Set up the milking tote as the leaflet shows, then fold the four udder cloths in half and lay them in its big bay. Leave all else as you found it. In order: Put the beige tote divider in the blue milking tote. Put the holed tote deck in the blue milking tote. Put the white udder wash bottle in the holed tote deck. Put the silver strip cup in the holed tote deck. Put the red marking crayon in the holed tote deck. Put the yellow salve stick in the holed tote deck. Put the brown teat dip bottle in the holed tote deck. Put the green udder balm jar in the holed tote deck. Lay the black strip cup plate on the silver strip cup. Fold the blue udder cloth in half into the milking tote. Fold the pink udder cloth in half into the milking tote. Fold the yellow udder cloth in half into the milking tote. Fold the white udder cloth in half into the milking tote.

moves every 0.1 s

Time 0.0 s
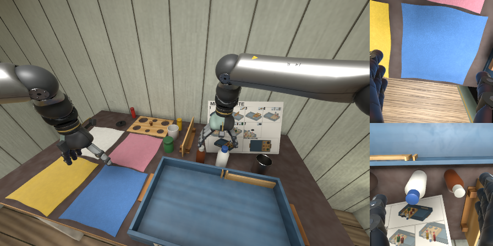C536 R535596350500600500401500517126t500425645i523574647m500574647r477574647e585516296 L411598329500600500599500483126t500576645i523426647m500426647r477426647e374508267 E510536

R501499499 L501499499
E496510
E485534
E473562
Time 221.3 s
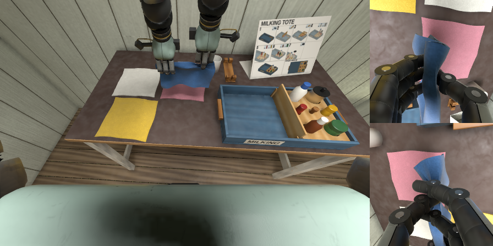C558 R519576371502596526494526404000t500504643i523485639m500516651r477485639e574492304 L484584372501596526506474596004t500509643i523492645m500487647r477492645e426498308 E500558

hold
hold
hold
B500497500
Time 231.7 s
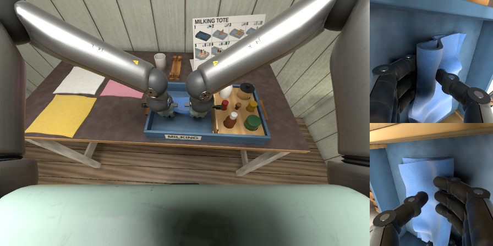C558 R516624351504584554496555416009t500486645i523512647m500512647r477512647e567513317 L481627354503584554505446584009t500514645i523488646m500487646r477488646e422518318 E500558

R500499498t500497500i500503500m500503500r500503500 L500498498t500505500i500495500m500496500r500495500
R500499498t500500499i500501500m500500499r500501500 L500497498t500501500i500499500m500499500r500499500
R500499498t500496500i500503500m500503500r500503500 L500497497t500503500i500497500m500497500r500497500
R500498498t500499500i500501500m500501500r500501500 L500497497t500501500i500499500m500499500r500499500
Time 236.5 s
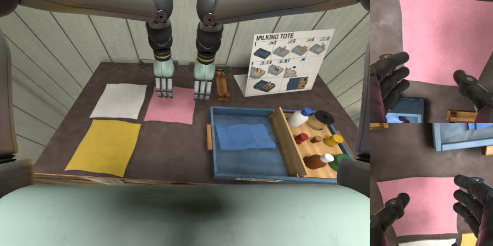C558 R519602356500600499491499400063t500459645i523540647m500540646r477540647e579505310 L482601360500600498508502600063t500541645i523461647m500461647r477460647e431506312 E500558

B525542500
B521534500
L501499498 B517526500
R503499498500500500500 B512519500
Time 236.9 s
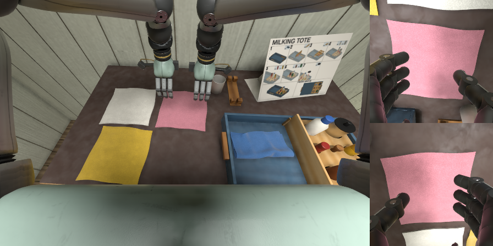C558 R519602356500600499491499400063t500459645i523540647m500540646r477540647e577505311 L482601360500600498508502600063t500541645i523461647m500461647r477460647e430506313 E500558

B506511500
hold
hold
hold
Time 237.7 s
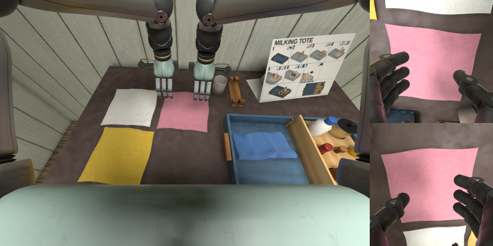C558 R519602356500600499491499400063t500459645i523540647m500540646r477540647e575505312 L482601360500600498508502600063t500541645i523461647m500461647r477460647e428507314 E500558

hold
hold
hold
R500506499 L499506499
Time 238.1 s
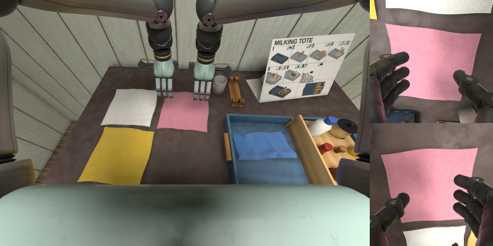C558 R519602357500600499491499400063t500459645i523540647m500540646r477540647e575505312 L482601360500600498508502600063t500541645i523461647m500461647r477460647e428507314 E500558

R500514499 L499515499
R500524499 L500525500
R500531499 L500532500
R500536500 L501535499500501500500
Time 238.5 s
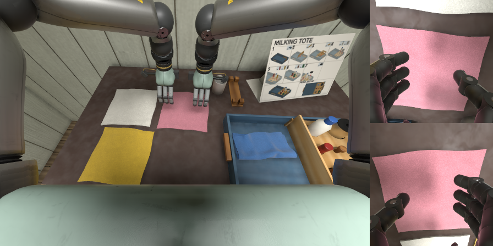C558 R519613357500600499491499400063t500459645i523540647m500540646r477540647e575511315 L482613360499600498509502600063t500541645i523461647m500460647r477460647e428512317 E500558

R500537501 L502536499
R501535501 L501534500
R502531501 L500531501
R501521500 L499521500
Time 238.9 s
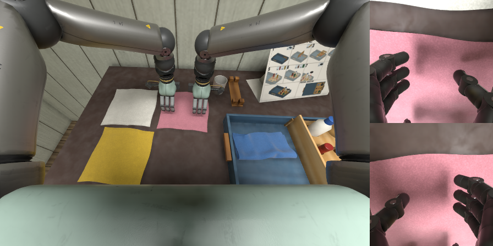C558 R519628357500600499491499400063t500459645i523540647m500540646r477540647e574521319 L482628361499600498509503600063t500541645i523461647m500460647r477460647e430521320 E500558

R501513499 L500513499
R501510498e497505502 L500509498
R501509499 L499509498
R500507500 L499507499
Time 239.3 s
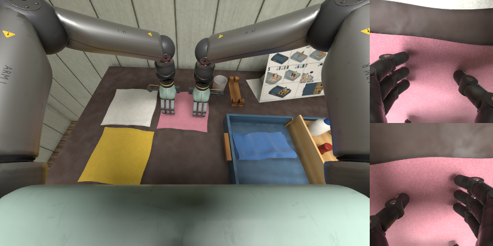C558 R520633357500600499491499400063t500459645i523540647m500540646r477540647e573523320 L482632361500600498509502600063t500541645i523461647m500460647r477460647e430525321 E500558

R500505500 L500505499
R500502499
L500500499
hold
hold
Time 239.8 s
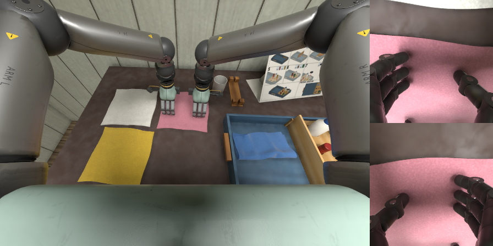C558 R519634358500600499491499400064t500459645i523540647m500540646r477540647e573524320 L482634361500600498509502600063t500541645i523461647m500460647r477460647e430526321 E500558

R500500499 L500501499
R500501499 L500502499
hold
R500501499 L500501499
Rt500502500i500498500m500498500r500498500 Lt500498500i500502500m500502500r500502500
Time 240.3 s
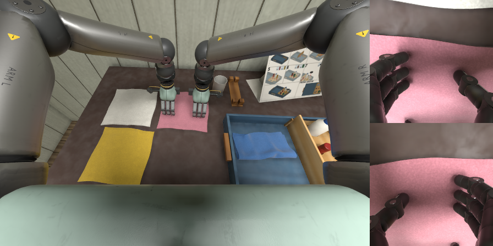C558 R519634358500600499491499400063t500459645i523539647m500540646r477539647e573525321 L482634361500600498509502600062t500541645i523461647m500461647r477461647e430526322 E500558

Rt500503500 Lt500497500
Rt500508499i500496500m500496500r500496500 Lt500492499i500504500m500504500r500504500
Rt500512498i500494499m500494499r500494499 Lt500488498i500506499m500506499r500506499
Rt500512498i500494499r500493499 Lt500488498i500507499m500506499r500506499
Rt500511498i500493499m500493499r500493499 Lt500489498i500507499m500507499r500507499
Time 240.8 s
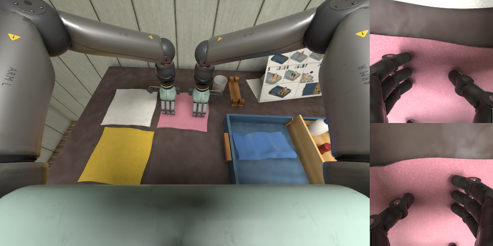C558 R519635358500600499491499400050t500468644i523535646m500536646r477535646e573525320 L482634361500600498509502600049t500532644i523465646m500465646r477465646e430526322 E500558

Rt500509499i500493500m500493500r500493500 Lt500491499i500507500m500507500r500507500
Ri500494500m500493500r500493500 Li500506500m500506500
R500500499500500500500t500506500i500494500m500494500r500493500 Lt500494500i500506500m500506500r500506500
Ri500495500m500494500 Li500505500
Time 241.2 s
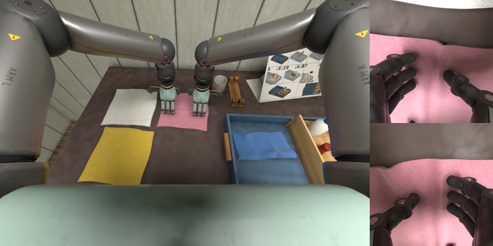C558 R519635358500600499491499400037t500475643i523529646m500530646r477529646e573525321 L482634361500600498509502600036t500525643i523471646m500471646r477471646e430526322 E500558

R500500500t500501500m500496500 Lt500499501
Rr500497500
Rt500498501i500499500r500498500 Lt500501501
Rt500496502m500499501r500500501 Lt500503501i500501500m500500501r500501500
Rt500499501m500500501 Lt500500501
Rt500504500i500498500m500498500r500498500 Lt500496500i500503500m500502500r500503500
Rt500509498i500495500m500495499r500495499 Lt500492498i500505499m500504499r500504499
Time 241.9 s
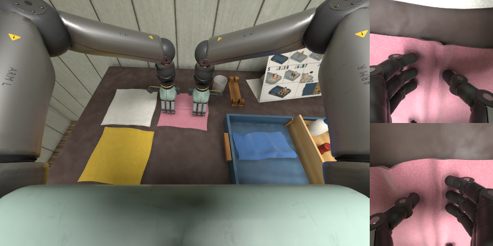C558 R519635358500600499491499400036t500475644i523528646m500528647r477528647e572525321 L482634361500600498509502600034t500525644i523472646m500473647r477472646e430526322 E500558

Rt500509498r500494499 Lt500492498i500506499m500505499r500505499
Rt500508498i500494499m500494499r500494499 Lt500491497i500506499m500505499r500505499
Rt500507498i500494499m500494499r500494499 Lt500493498i500505499m500505499r500505499
Ri500494499m500494499r500495499 Lr500505500
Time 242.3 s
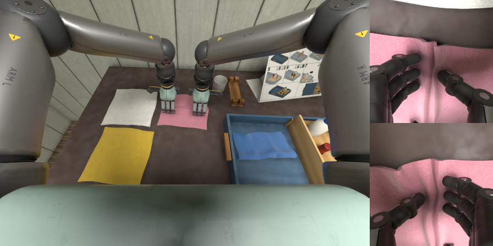C558 R519635358500600498491498400024t500483642i523523646m500524646r477522646e572525321 L482634361500600498509502600022t500517642i523477646m500477646r477477645e430526322 E500558

Rt500505499i500495499m500494499r500495499 Lt500496500i500504500m500504500
Ri500496500 Lt500496500i500504500m500504500r500504500
Rt500503500i500496500m500496500r500497500 Li500504500
Rt500503500i500496500m500496500r500497500 Lt500496499i500505499m500504499r500505499
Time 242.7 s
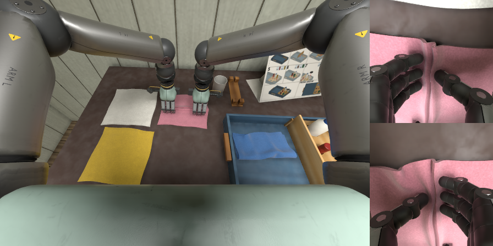C558 R519635358500600499491499400015t500488641i523519645m500520645r477518645e572525321 L482634361500600498509502600014t500513642i523480646m500481645r477480646e430526322 E500558

Rt500503500m500496500r500497500 Li500505499m500504499
Rt500503500i500496500r500496500 Lt500497499r500504499
Rt500503499m500496499 Lt500497500m500503500r500503500
Rt500503499i500496499m500495499r500497499 Li500503500r500503500
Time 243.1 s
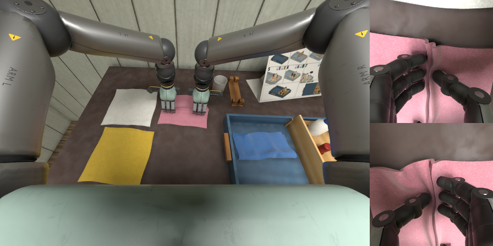C558 R519635358500600499491499400010t500490642i523516646m500518646r477515645e572525321 L482634361500600498509502600008t500510641i523484645m500484645r477484645e430527322 E500558

Rt500503499i500496499r500497499 Lm500503500
Lt500497500i500503500m500503500r500503500
Lt500496499i500504499m500504499
Rt500503500m500496499r500498500 Lr500503500
Li500504499m500504499r500504499
Ri500497500r500498500 Lt500496499
Rt500503499r500497500
Rm500495500 Lm500504499
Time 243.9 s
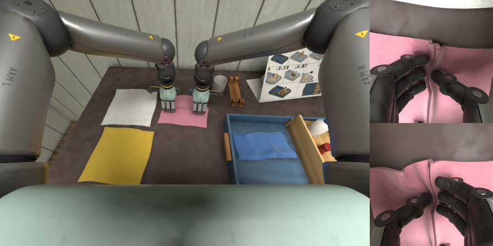C558 R519635358500600499491499400007t500492642i523514646m500516646r477513646e572525321 L482634361500600498509502600006t500509643i523488645m500485646r477487646e430526322 E500558

Rt500504499i500496499m500495499 Lm500505499r500503499
Rr500497499 Lt500495498
Rm500495499 Li500503500
Rt500505498i500496499m500494498r500497499
Lr500503499
Lm500505499
Rr500497499 Li500503499
R500499500 L500499500
R500498500 L500498500r500503499
